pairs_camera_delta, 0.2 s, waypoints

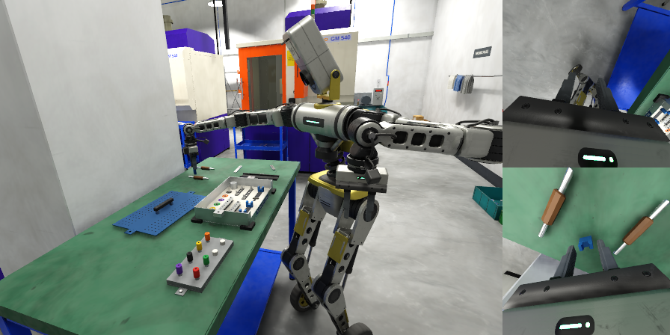R -319 -8 1441, 5 95 32, 41 27 -87, 40. L 267 118 650, 5 95 31, -93 -7 35, 39. Base. Camera 478, -5 -95 -32

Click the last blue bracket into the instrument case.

R: position x=+1 y=+13 z=+5 | base forward=+0 left=+0 turn_left=+0.0
